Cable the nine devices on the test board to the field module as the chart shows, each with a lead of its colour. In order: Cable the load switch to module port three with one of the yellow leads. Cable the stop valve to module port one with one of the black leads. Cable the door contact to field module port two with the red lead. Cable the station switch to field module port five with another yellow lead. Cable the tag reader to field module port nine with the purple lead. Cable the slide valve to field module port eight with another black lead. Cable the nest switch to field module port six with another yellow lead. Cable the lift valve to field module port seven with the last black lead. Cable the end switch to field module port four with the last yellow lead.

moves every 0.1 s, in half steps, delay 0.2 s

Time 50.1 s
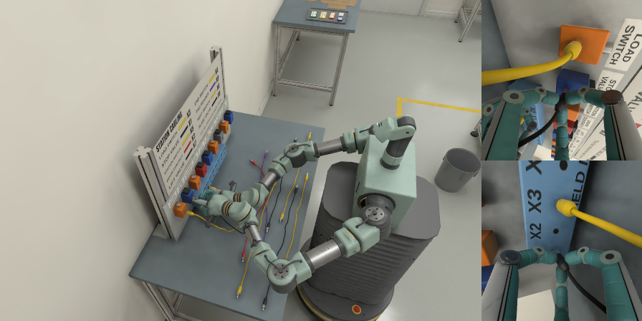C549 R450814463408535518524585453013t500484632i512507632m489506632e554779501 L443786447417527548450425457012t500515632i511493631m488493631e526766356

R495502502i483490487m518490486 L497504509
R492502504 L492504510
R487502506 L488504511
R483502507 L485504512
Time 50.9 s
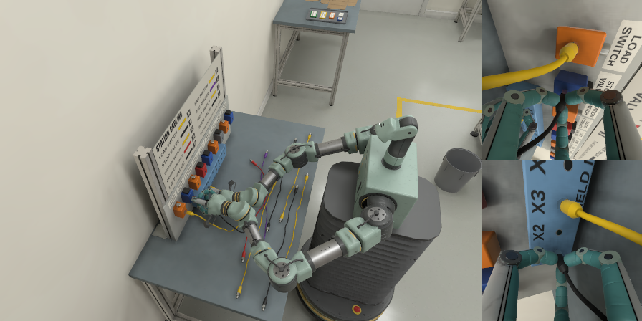C549 R448814464408535518523585453011t500485631i511506630m489506631e553778499 L442785447416527548451425456010t500514632i510494630m488494630e525766357

hold
Rt500515491i485489489
hold
R494504506 L495504509
R499504504 L499504508
R503504503 L504504506
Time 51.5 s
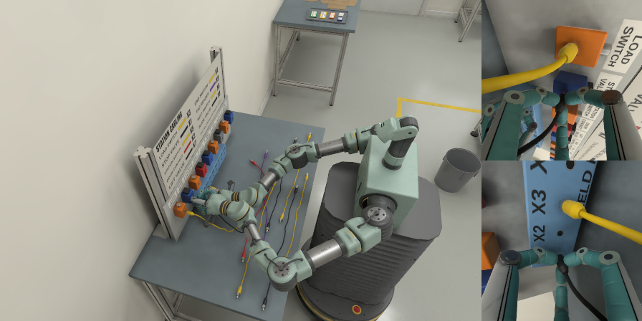C549 R448814464408535518523585453011t500485631i510506630m489506631e553778498 L442785447416526548451425456011t500514631i510494630m488494630e525767358

R506504502 L506504506
Rt500508496i492494495m510494494 L506504506t500492495i492506494m509506494
Rt500500499i499500500m501500500 L506504506t500500499i499500500m501500500
R503504503t500499499i501501500m499501500 Lt500501499i501499500m499499500
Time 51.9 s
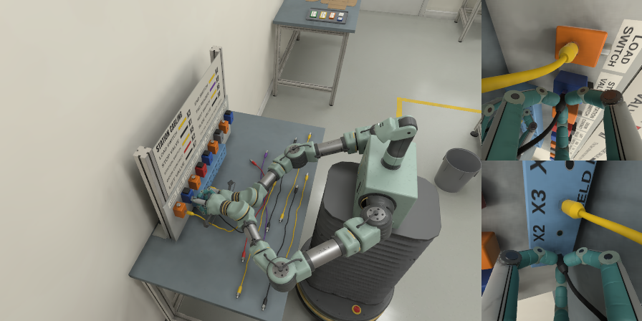C549 R448814464408535518523585453011t500484632i511506631m489505631e553779499 L442785447416527548451425456011t500514632i510494630m488494631e525767357

Rt500498499i502502499m498502499 Lt500502500i502498500m498498500
Lt500502500
Rt500499500
Rm500501500
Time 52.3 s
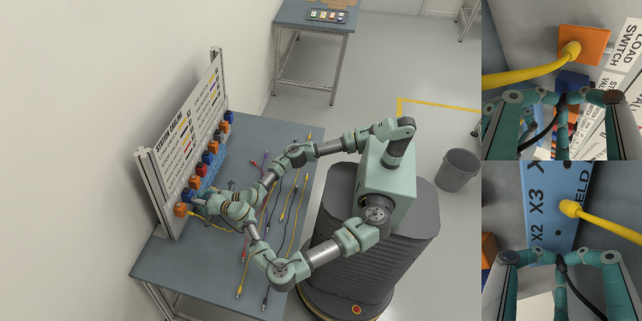C549 R448814464408535518523585453015t500482631i512506631m487506632e553779500 L442786448417527548450425457014t500516631i512493631m486493631e525767357

hold
L504496499
R507496498 L506496500
R518492496498498495500t500500499 L514494496499504497500t500499499
R537480492494494487500 L524490492496510488500
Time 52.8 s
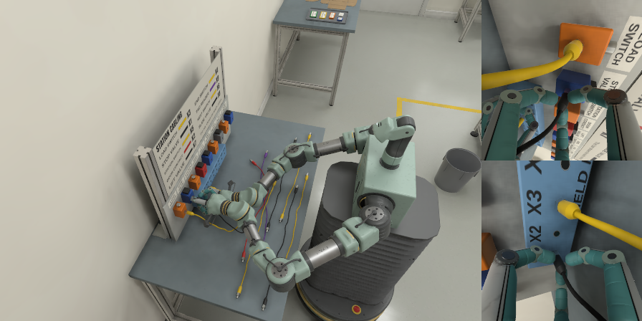C549 R448815464408536518524585453017t500481631i513508630m486508631e554779500 L442786448417527549450425457017t500518632i513492631m485492631e526766357

R560460487491490478500e496472558 L540482484493518478500
R581434480489486471500t500501501i502501501m498501501e494456570 L555472477489522471500
R595414472487484464500i502501502e494442566 L567466473487522466500t500501501i502499501m499499501
R601400466486484461500i503502502e492432552 L575466474484516462500i503499501
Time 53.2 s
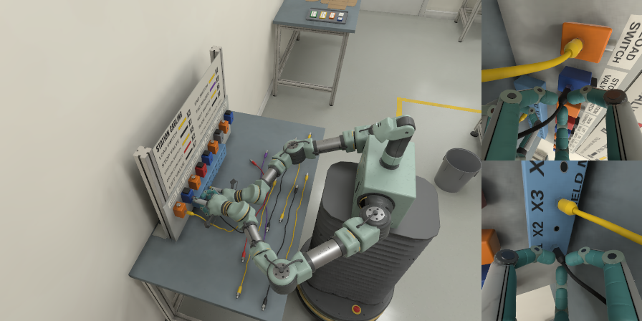C549 R454812462411543514532581451017t500481631i513508630m486508631e554778505 L446785446422534553443428462017t500518631i513492631m485492631e526763354

R601396468487486459500t500500501m499501501 L579468475482506462500i503498501
R602396475487492459500 L581476476479492465500i502499501m499499501
R608408496488500457500 L580488473478480471500m499499501
R615426522489508458500 L576504470478468477500
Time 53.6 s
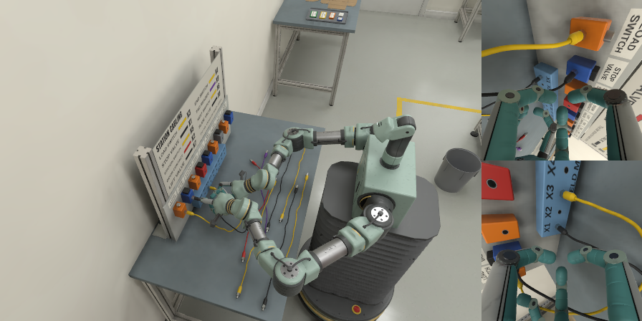C549 R469798457421561503551569449020t500481632i516509632m484509632e552768515 L458781442435553555427438472020t500519632i516491632m485492632e529747347

R617456554493516459500 L571516466478462484500
R609486581496524464500 L568526463479458488500
R599510599499530468500 L565532461477458492500
R589524608502536471500 L561540460477458492500
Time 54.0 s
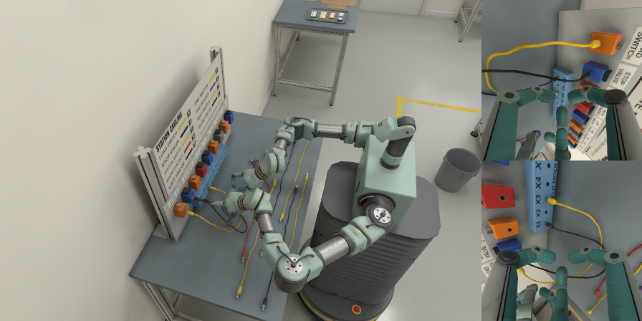C549 R490788462438578503563552442021t500481632i516510632m484509633e553754524 L471783435434567534425444465021t500519632i516491632m484491632e530738347

R586528611505538474500t500495500i505502500m495503500 L557542459479458493500t500506500i505497500m495497500
R586530611506540477500 L553544457479458493500
R586530611509540480500 L553544457479458493500
R584532610512540483500 L553544459477458492500e477470558
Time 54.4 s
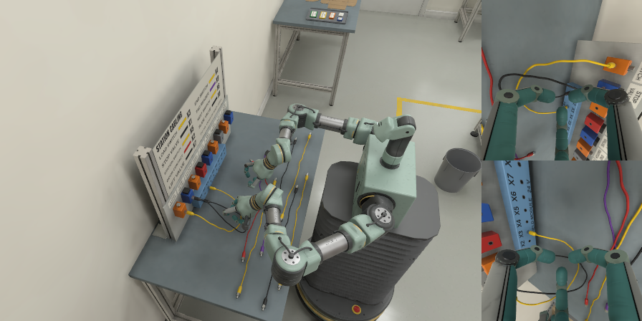C549 R504792480451586515557544431028t500478632i519511632m481511633e558747536 L480790427433573511431443455029t500523632i519489632m481489632e528735352

R584532610515540486500 L553546459477458492500m499499500
R586532611519540488500 L549548458477458492500
R586532611520540490500e531468543 L546552459480458491500
R585534613524538493500 L541556457480458491500
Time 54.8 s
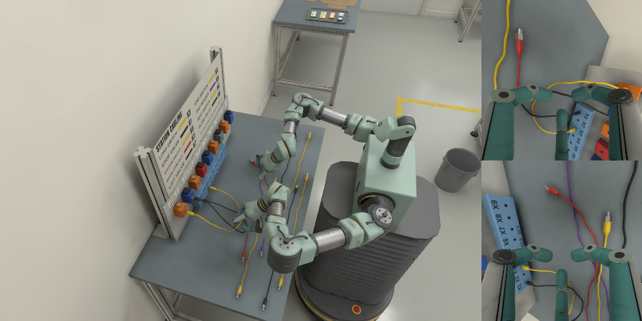C549 R517798498463588530545546423032t500476632i521512632m479512633e563740545 L488798420436576487440440447033t500525632i521488632m479488633e525731361

R579542613525536496500 L532560458480458491500
R569552611527536497500 L520564461478458490500
R551564601526536499500 L509564463479458488500
R531576585526536499500e494536500 L497562467479458488500
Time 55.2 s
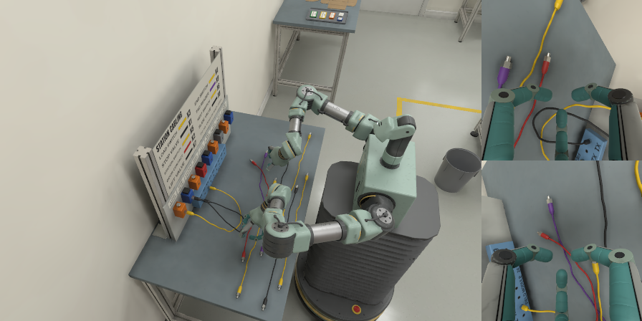C549 R529803514472584546532553422032t500476632i521512632m479512633e567736550 L494807413444576467448437442033t500525632i521488632m479488633e522729369

R515574565526532499500e481542483 L492552474481462489500
R506560542522528497500e475542474 L490538481484466492500
R501536526517520500500e478524473 L495524490489476494500e490526535
R500516511 Le493520519
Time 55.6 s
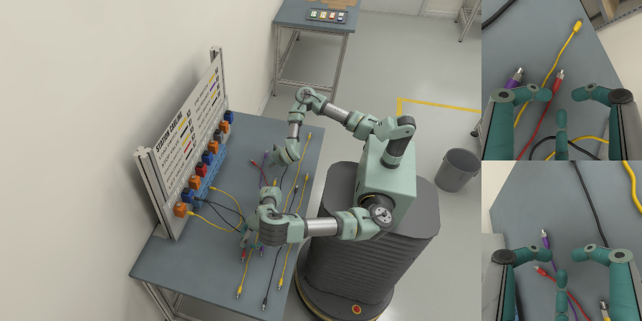C549 R534815528483577562518564425032t500476632i521512632m479512633e567740552 L494817407459574447458433439033t500525632i521488632m479488633e519732379

L503502499498494499500
R503500499 L503498499
hold
hold
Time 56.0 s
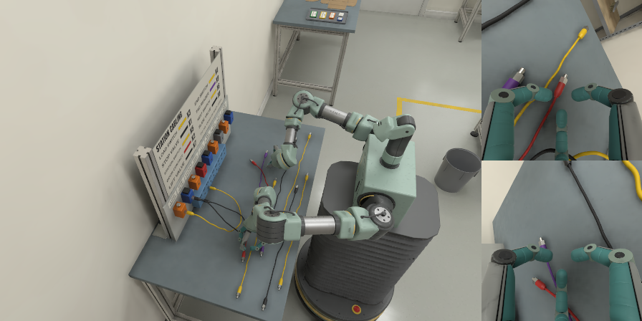C549 R534818530487573567513568428032t500476632i521512632m479512633e565742548 L494819406465573441462432438033t500525632i521488632m479488633e518735383

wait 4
L501496498
hold
hold
hold
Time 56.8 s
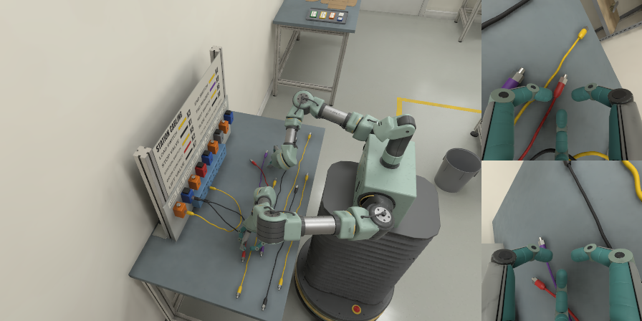C549 R534818530487573567513568428032t500476632i521512632m479512633e565742548 L493819405465573441462432438033t500525632i521488632m479488633e518735383

hold
R492498497500488500500
R480496495500476500500
R464498494500462500500
R451498493500454500500
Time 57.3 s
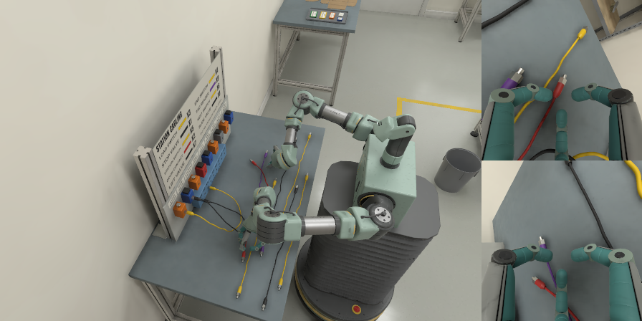C549 R533818530484573566516568429032t500476632i521512632m479512633e565743549 L493819405465573442462432438033t500525632i521488632m479488633e518735383

R443498494500450500500
R441498494500448500500
R438496495500448500500
R439496493499448502500
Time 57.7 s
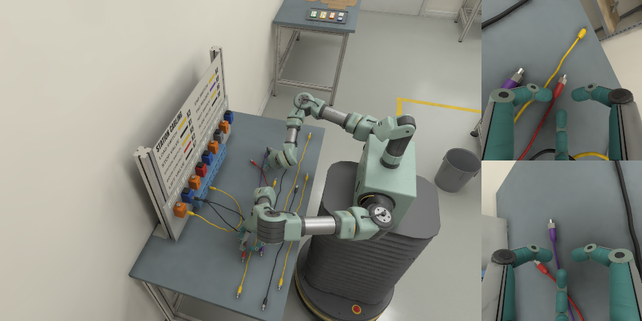C549 R525818529470573561532568434032t500476632i521512632m479512633e567748552 L493819405465573442462432438033t500525632i521488632m479488633e518735383

R443496494499448502500
R451496495499448502500
R463496497501454503500
R473496497501462503500
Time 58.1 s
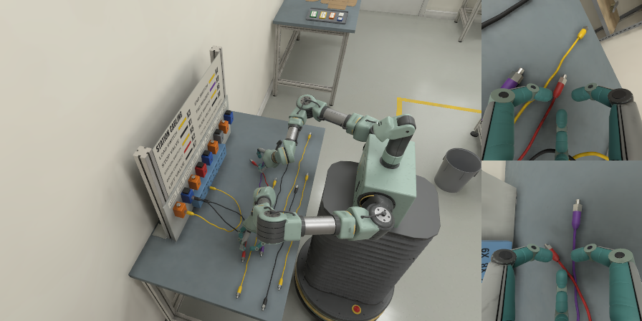C549 R514818528455574550550568446032t500476632i521512632m479512633e572756558 L493819405465573442462432438033t500525632i521488632m479488633e518735383

R486498497501474503500
R494498498
hold
hold
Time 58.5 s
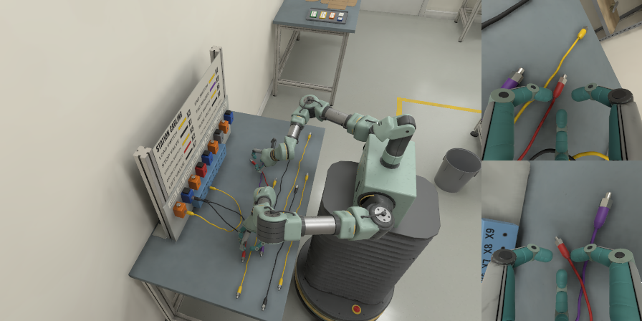C549 R509818527445573540559568457032t500476632i521512632m479512633e576759562 L493819405465573441462432438033t500525632i521488632m479488633e518735383

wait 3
R494504506 L496504488
R485510514498500499500 L488510479
R479522518 L483522471
R479528518 L483528471
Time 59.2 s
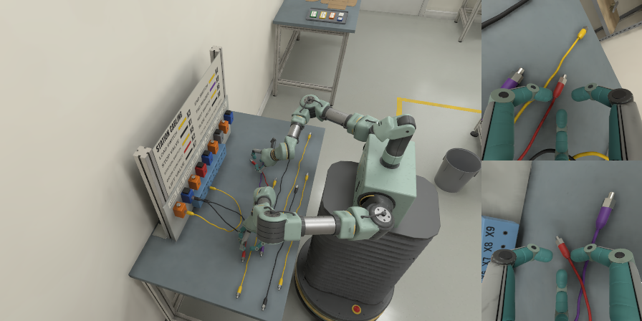C549 R509818527444573540559569458032t500476632i521512632m479512633e577760563 L493819405465573442462432438033t500525632i521488632m479488633e518735382

R485528512 L489530477
R492522506 L496524486
R497512501i500501501 L500514494500500500500
hold
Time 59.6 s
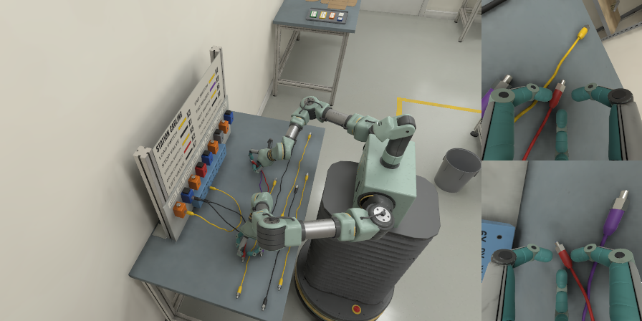C549 R505823530445573539560568457032t500476632i521511632m479512633e578763563 L490823401465573441462432438033t500525632i521488632m479488633e518739378

Li501498501
Rt500504500i496500500m504499500 L501504498t500496500i498500501m504501500
Rt500505500i496499500m504498500 Lt500495500i497501501
Ri495499500m504499500 Lm504501500
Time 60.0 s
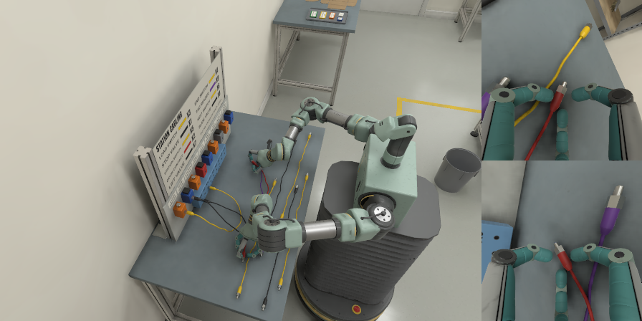C549 R505824530444573539560568457031t500476632i521511632m479511632e577763563 L490825400465573442462432437032t500525632i521489631m478489632e518741378

Rt500504500i495499500m504499500 Lt500496500i496500501m504501500
Rt500503500i495500500m504499500 Li496500501m504501500
R502504501t500503500i495500500m504499500 Lt500497501i496500501m504501501
Rt500503500i495500500m504499500 Lt500497501i496501501m504501501
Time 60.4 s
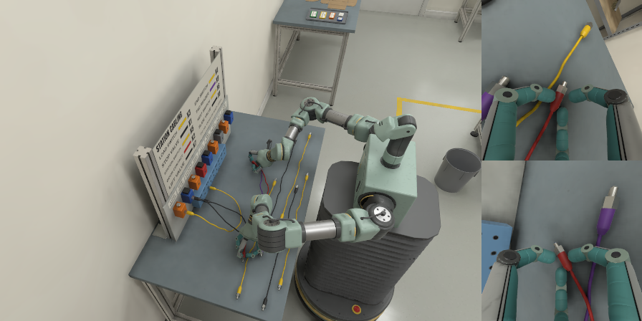C549 R505824530445574539560568457022t500481632i518508632m483509632e577764563 L490825400465573442462432437024t500520632i518492632m482491632e518741378

Rt500504500i495500500m504499500 L501500498t500496500i496501500m504501500
Rt500504500i498501500m502500500 Lt500495500i495501501m505502500
Rt500504500i499502500m500501500 Lt500495500i500498500m500499500
Rt500504500 Lt500496500
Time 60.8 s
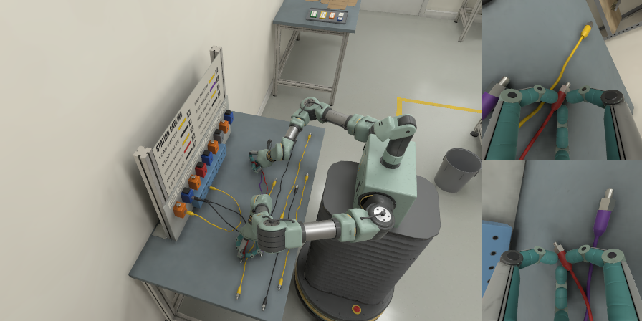C549 R505824530445574539560568457015t500485633i515506633m486507632e577764563 L490825400465573442462432437016t500516633i514493633m485493633e518741378

Rt500504500 Lt500495499
Rt500500499m501501500 Lt500500499i498499499m502500499
Rt500502498i494499498m505498498 Lt500498498i494502498m506502497
R503504499500500500500t500503498i493498497m505497497 Lt500498498i494502497
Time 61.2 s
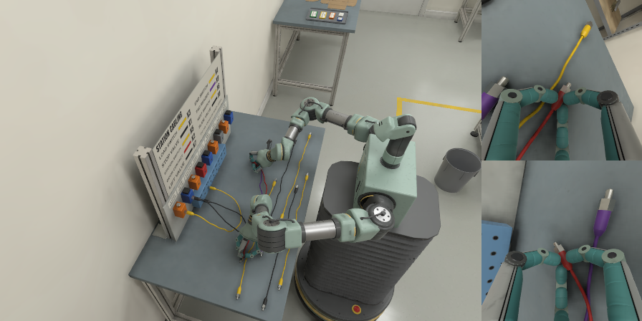C549 R505824530444573539560568457013t500490633i516507633m486507632e577764563 L490825400465573441462432438013t500511633i514493632m485493633e518741378

Rm506497497 Lt500497498i493502497m507503497
Rt500503498i492498496m506497496 Lt500497498i493502496m507503496
Rt500503498i492498495m507497496 Lt500497498i492503495m508503495
Rt500504498i491497495m508497495 Lt500496498i491503494m509503494
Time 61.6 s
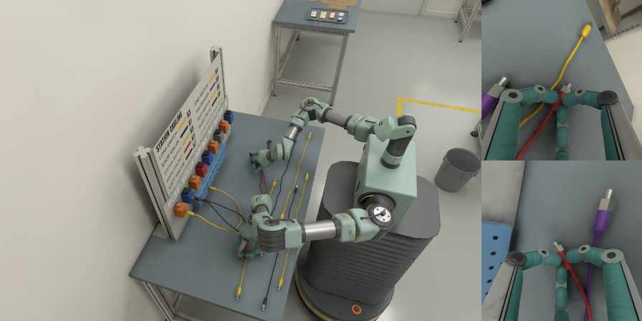C549 R505824530445573539560568458011t500491631i515506633m487507632e577764563 L490825400465573441462432438011t500509631i514494633m486494633e518741378

Rt500504498i490497494m509496494 Li490504494m510504494
Lt500496498
R504492499t500504498i489496493 L503492499m510504493
R508470496 L503476499i489504493
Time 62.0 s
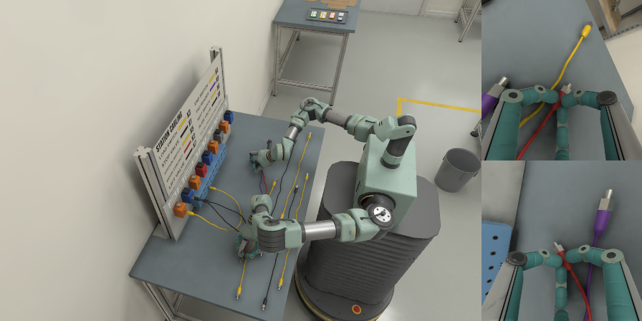C549 R505824530445573539560568458010t500492630i515506633m487506632e577764563 L490825400465573441462432438010t500508630i514494633m486494633e518741378

R524442492 L510452497
R550414484 L518424496
R583412474 L538410490e516432484
R609428467 L556408486e520428480
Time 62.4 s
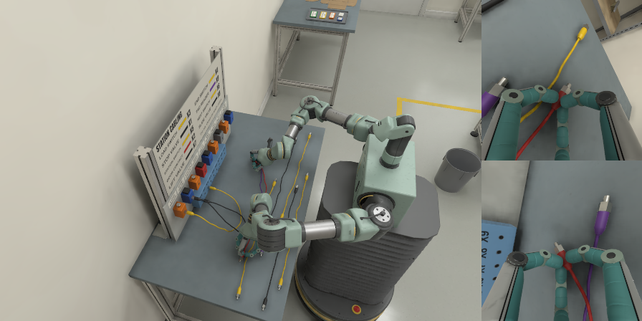C549 R506820530445573539560568457009t500493629i515506633m487506633e577762563 L490821400465573442462432438009t500507629i514494633m486494633e518739377

R625450459 L573418479e523434478
R631462455 L581430474e524438479
R619462457 L575438474e522452474
R599456465 L559440478e521460478
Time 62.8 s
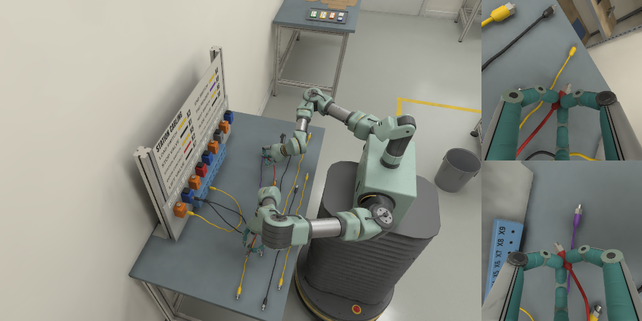C549 R523808524444573539560568457009t500493629i515506633m487506633e580752566 L499807398465573442462432437009t500507629i514494633m486494633e521727374

R569452473 L532442488e517468483
R540456484 L504446501e513472494
R517462489 L483450513494504498500
R503464492 L469448523491514497500
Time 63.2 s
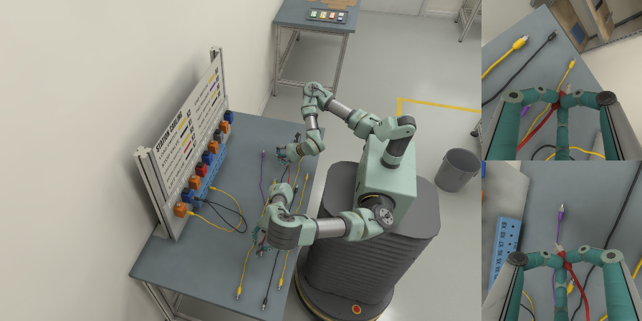C549 R538802519444573539559568458009t500493629i515506633m487506633e578742564 L507798394465573442462432437009t500507629i514494633m486494633e525719370

R496460492 L461448531483524494500
R494458494 L459448537479534493500
R494458494 L461452544475538491500
R491460495 L466456549473540493500
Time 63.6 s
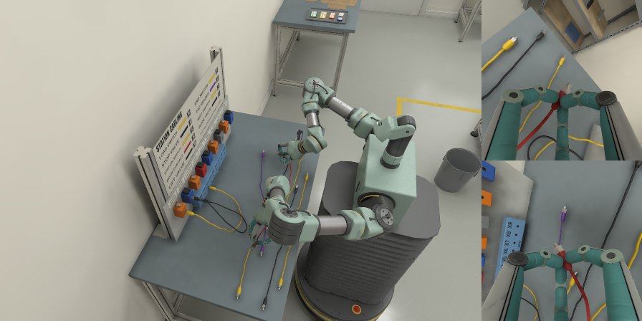C549 R539796518444573539560568458009t500493629i515506633m487506633e577735562 L502790398462571441456430445009t500507629i514494633m486494633e527714371

R487462495 L469460557473542493500
R482462496 L473468565473542493500
R477464498500498500500e505498504 L475474570475542491500
R475466500500496500500 L481482572474542491500
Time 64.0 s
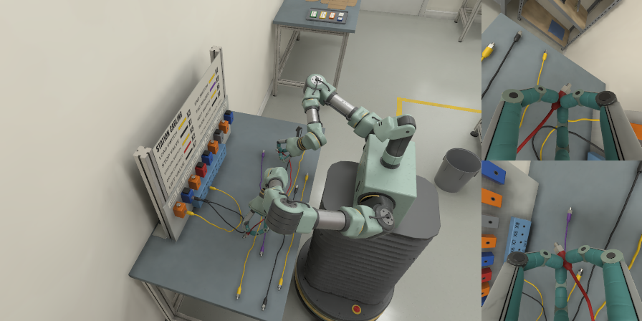C549 R537790517445573539560568457009t500493629i515506633m487506633e578729561 L496783406452564441442426467009t500507629i514494633m486494633e526712378

R471470503501492503500 L485488573475542491500
R471474505501490503500 L488494576473542493500
R468478506501488504500 L490498577475542493500
R468480506501488503500 L489500579475540493500
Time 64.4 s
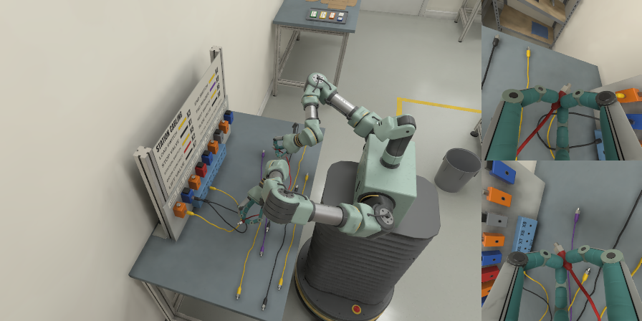C549 R532785517443573538561568459009t500493629i515506633m487506633e579728561 L492781418441559444433426492009t500507629i514494633m486494633e524712388

R466482507501488503500 L489502579475540491500
R466484507501488503500 L489504579475542491500
R463486508501488503500 L490504575474542491500
R464488506501488504500 L491502573474542491500
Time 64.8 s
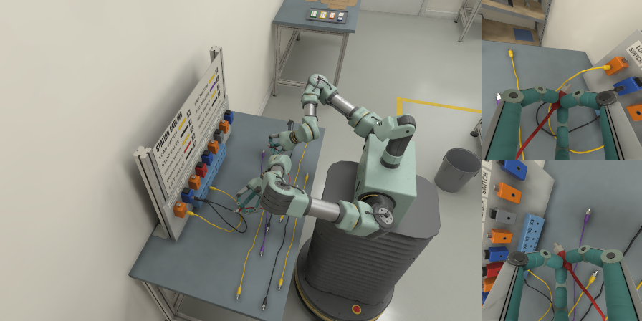C549 R526782518440572534563569464009t500493629i515506633m487506633e581733565 L489781433431554451431431521009t500507629i514494633m486494633e522717399

R464488506501488504500 L490500571474542491500e491538533
R463488508501490504500 L489500573475542491500e493534531
R461488507501490503500 L485504571475542493500
R461488507501488503500 L483510571475542493500
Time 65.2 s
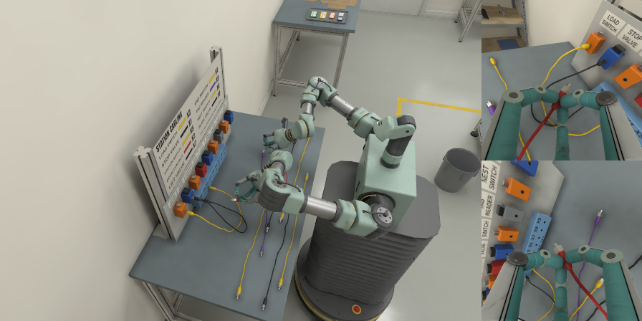C549 R520781519437571531564570468009t500493629i515506633m487506633e582736566 L487782444425551459434438544009t500507629i514494633m486494633e521721404

R459490507501488503500 L478518567475542491500e484570516
R461490507501488503500 L472524562475542491500e484574509
R461490507501488503500 L467532556477538492500e485576505
R463488508501488503500 L464538549479534493500
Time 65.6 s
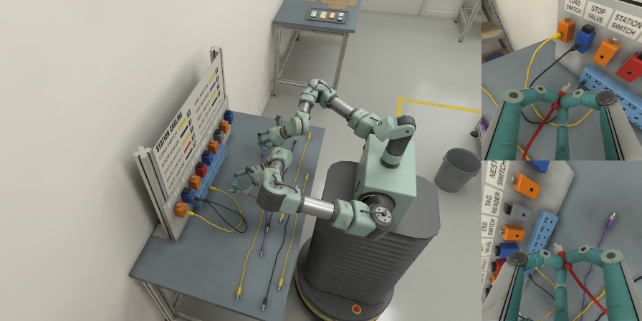C549 R512779521434570527565571473009t500493629i515506633m487506633e582741568 L483784457418550471446451568009t500507629i514494633m486494633e519730409

R464490506501488503500 L461546539485526495500
R464488506501488504500 L456550529
R464488506501488504500 L454554522
R463488508501488504500e498526499 L453554517
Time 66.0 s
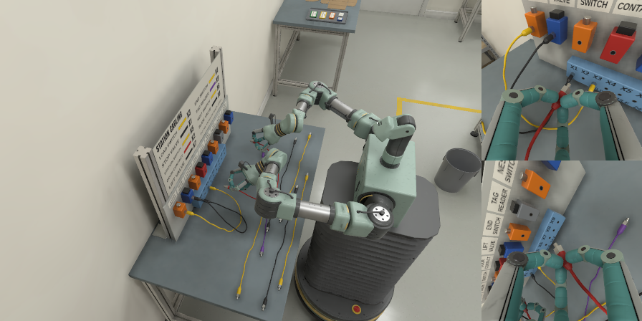C549 R507778522432570523566572477009t500493629i515506633m487506633e583744568 L477790464417551479455460580009t500507629i514494633m486494633e518739409

R468490506501490503500e496526499 L464544513
R480492503 L478526507
Rm510496493
L501500498
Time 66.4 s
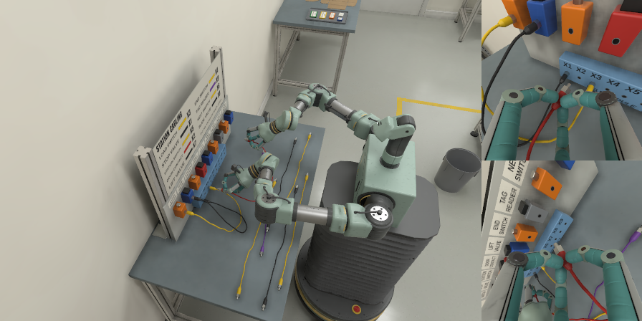C549 R501777524430568519566573481009t500493629i515506633m487506633e583747569 L469799467416551480456460581009t500507629i514494633m486494633e517750411

hold
hold
hold
hold
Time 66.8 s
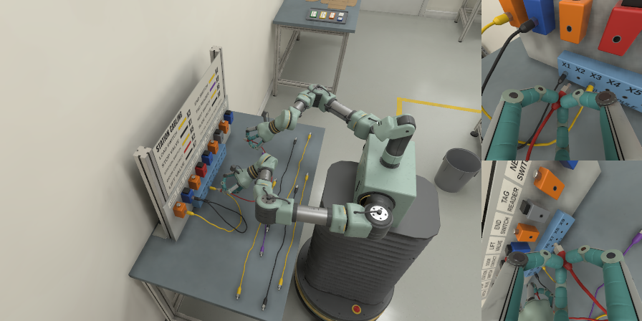C549 R500777523429568519566573482009t500493629i515506633m487506633e582748568 L469800468416551480457460581009t500507629i514494633m486494633e517752411

hold
R501498496
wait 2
L501498496
R499496497 L496504499
